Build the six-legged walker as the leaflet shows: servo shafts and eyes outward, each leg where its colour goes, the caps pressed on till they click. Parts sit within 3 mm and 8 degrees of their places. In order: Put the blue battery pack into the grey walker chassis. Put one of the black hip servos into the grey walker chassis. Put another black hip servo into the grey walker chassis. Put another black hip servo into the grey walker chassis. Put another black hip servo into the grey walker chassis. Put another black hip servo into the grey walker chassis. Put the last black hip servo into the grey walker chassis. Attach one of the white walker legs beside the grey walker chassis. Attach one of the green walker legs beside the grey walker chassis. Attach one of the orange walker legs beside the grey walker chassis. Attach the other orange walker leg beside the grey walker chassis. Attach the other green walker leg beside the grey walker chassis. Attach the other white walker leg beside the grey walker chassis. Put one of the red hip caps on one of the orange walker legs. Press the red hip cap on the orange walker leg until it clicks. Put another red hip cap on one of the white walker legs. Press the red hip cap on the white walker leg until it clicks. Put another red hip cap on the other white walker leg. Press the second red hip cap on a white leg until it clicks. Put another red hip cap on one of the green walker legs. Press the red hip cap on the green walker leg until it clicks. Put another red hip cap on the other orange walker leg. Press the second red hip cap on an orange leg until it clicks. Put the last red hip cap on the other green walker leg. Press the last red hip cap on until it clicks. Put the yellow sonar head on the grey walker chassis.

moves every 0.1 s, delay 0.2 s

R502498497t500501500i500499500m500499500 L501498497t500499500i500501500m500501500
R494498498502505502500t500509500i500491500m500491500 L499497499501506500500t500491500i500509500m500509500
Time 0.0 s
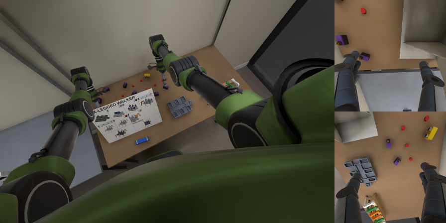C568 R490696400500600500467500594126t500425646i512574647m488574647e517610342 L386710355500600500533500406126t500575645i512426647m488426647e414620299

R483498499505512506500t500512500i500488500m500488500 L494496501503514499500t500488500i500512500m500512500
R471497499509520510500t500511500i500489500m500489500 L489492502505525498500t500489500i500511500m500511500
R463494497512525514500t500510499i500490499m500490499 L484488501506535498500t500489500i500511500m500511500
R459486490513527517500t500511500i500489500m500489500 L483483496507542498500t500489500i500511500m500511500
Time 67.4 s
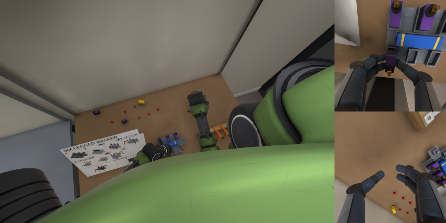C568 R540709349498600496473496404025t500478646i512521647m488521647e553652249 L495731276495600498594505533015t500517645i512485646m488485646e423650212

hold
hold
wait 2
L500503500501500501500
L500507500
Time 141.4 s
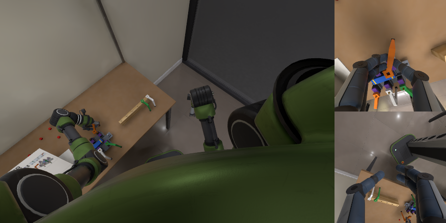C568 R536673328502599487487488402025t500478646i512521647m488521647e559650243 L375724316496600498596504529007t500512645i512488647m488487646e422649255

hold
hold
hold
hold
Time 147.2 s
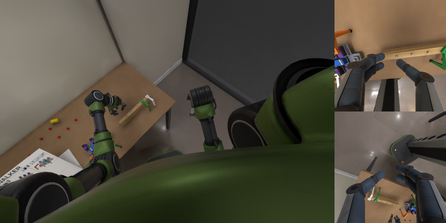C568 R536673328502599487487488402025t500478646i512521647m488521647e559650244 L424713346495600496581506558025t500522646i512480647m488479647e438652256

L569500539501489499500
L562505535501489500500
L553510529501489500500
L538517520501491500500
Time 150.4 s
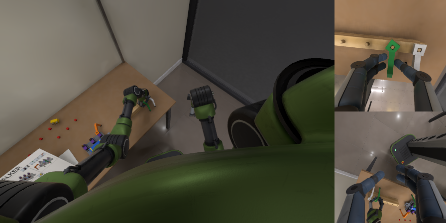C568 R536673328502599487487488402025t500478646i512521647m488521647e558650243 L457731366496600496566506575010t500515646i512488647m488486647e446646274

Lt500499500i500502499m500501500
Lt500496497i500504497m500502498
Lt500493496i500507496m500505497
L500497499t500491495i500508496m500506497
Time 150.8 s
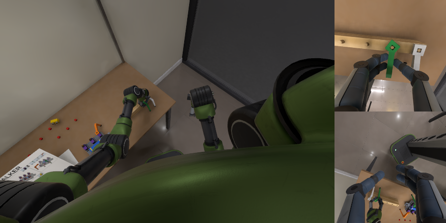C568 R536673328502599487487488402025t500478646i512521647m488521647e558650243 L457731366496600496566506575009t500514646i512488647m488487647e445646274

L500494499t500491497
L500489498t500492497i500507497
L500485498
L500480499
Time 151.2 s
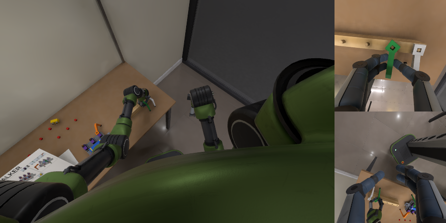C568 R536673328502599487487488402025t500478646i512521647m488521647e558650243 L457729366496600496566506575007t500513645i512489646m488488646e446646273

L499475499500501500500
L496469497500507503500
L491464494499515506500
L479462486498526509500
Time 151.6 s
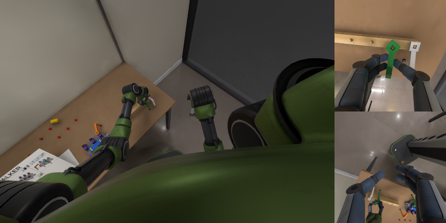C568 R536673328502599487487488402025t500478646i512521647m488521647e558650243 L456720366494600496569507572007t500513645i512489646m488488646e445647270

L465463476497534512500
L451469465497539514500
L441475457496541516500
L436483451496541517500
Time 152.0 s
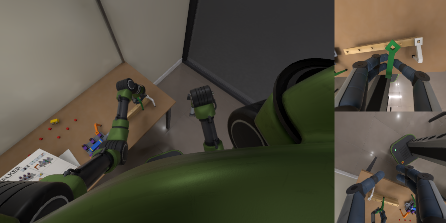C568 R536673328502599487487488402025t500478646i512521647m488521647e558650243 L443708357479598500590520540007t500513645i512489646m488488646e444649265

L434489448496541517500
L433493448495540516500
L433496448495539516500
L432497449495538515500
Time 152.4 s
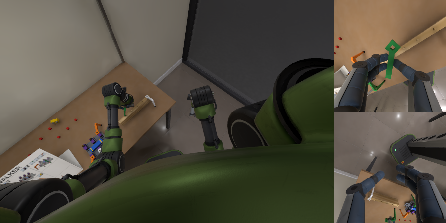C568 R536673328502599487487488402025t500478646i512521647m488521647e558650244 L421704341463592510592538493007t500513645i512489646m488488646e442653253

L432498448495538515500
L432500448494538514500
L433502448493537512500
L433504449491537509500
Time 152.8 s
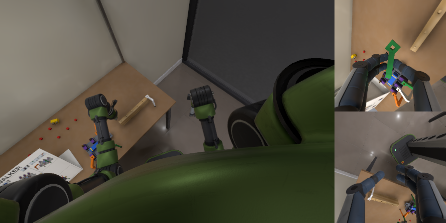C568 R536673328502599487487488402025t500478646i512521647m488521647e558650244 L400703325456587523575550457007t500513645i512489646m488488646e442654240

L432505450489537506500
L432508451486537502500
L432510451483537498500
L432513452479537493500
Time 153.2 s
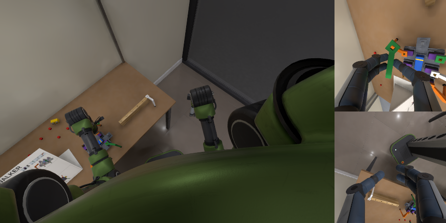C568 R536673328502599487487488402025t500478646i512521647m488521647e558650244 L374706307465588532541546421007t500513645i512489646m488488646e443655236

L435517454476538490500
L445523462476536488500
L459528471478533488500
L474529481482526490500
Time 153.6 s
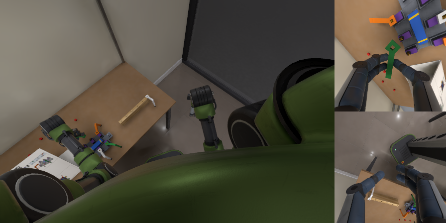C568 R536673328502599487487488402025t500478646i512521647m488521647e559650244 L354712292488597519505520402007t500513645i512489646m488488646e431653245

L485528487486519492500
L494524493492511496500
L499519497
L501514499
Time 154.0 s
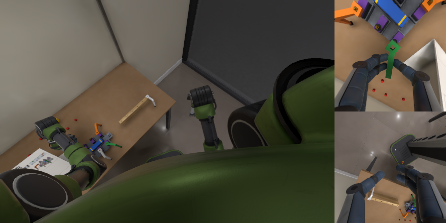C568 R536673328502599487487488402025t500478646i512521647m488521647e559650244 L349721287500600506485506401007t500513645i512489646m488488646e421650251

L501510499
L500506499
hold
hold
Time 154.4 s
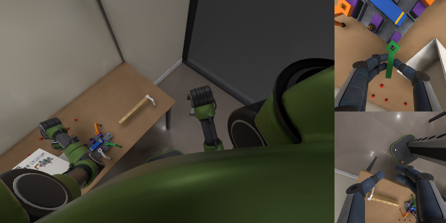C568 R536673328502599487487488402025t500478646i512521647m488521647e559650244 L349726287500600505484505401007t500513645i512489646m488488646e420649252

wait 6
L502499500
hold
hold
hold
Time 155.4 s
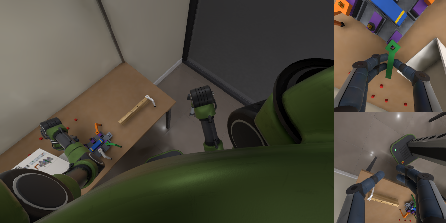C568 R536673328502599487487488402025t500478646i512521647m488521647e559650244 L349726287500600505484505401007t500513645i512489646m488488646e420649252

L502504500501499499500
L502508501501498499500
L502510501
L501508501501499500500
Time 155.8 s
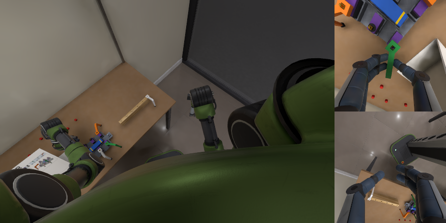C568 R536673328502599487487488402025t500478646i512521647m488521647e559650244 L349727287501600506485506401007t500513645i512489646m488488646e419649252

L501506500
L501504499
L501503499
L501504499
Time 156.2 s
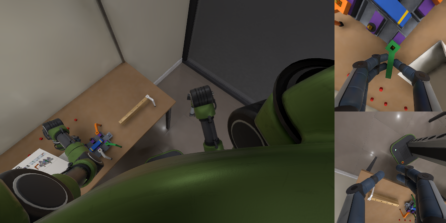C568 R536673328502599487487488402025t500478646i512521647m488521647e559650244 L349730288501600507486507401007t500513645i512489646m488488646e419649253

L501505499
L501506499
L502505499
hold
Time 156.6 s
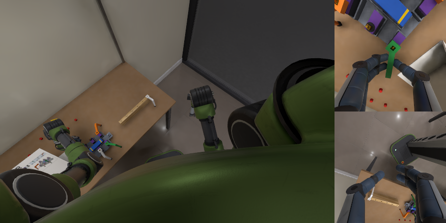C568 R536673328502599487487488402025t500478646i512521647m488521647e559650244 L349731288501600507486507401007t500513645i512489646m488488646e418649253

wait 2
Lt500496499i500503499m500503499
Lt500501500i500501500m500501500
Lt500502500i500498500m500499500
Lt500503500i500497500m500497500
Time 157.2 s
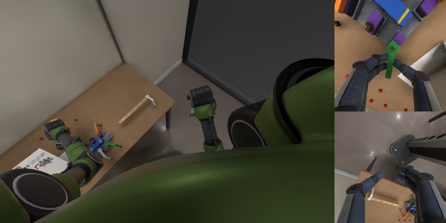C568 R536673328502599487487488402025t500478646i512521647m488521647e559650244 L349732288501600507486507401008t500514645i512489646m488487646e418649253

Lt500503500i500496500m500496500
Lt500504500i500494500m500495500
hold
hold
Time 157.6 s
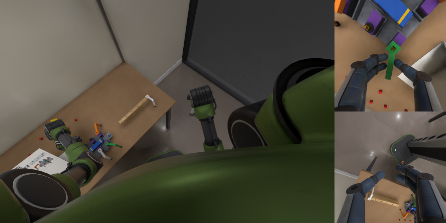C568 R536673328502599487487488402025t500478646i512521647m488521647e559650244 L350732288501600507486507401017t500518645i512484646m488483646e418649253

Lt500501500i500498500
Lt500501500
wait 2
L500496499
L500491499t500502500i500498500m500498500
L501483499
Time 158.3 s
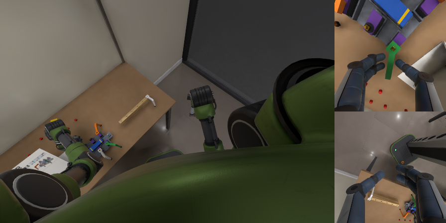C568 R536673328502599487487488402025t500478646i512521647m488521647e559650244 L350732288501600507486507401021t500520645i512481646m488482646e418649253

L502476500501499500500
L504469502503494502500
L509466506507487504500
L521467514513478506500
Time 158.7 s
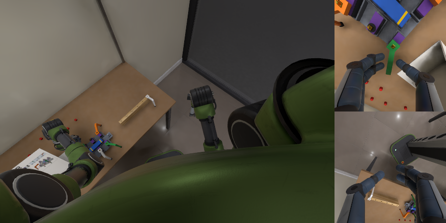C568 R536673328502599487487488402025t500478646i512521647m488521647e559650244 L350726288501600507487507401025t500522645i512479647m488480646e421650252

L534470524518471508500
L549478534520467508500
L558485542520466507500
L564492546517466504500
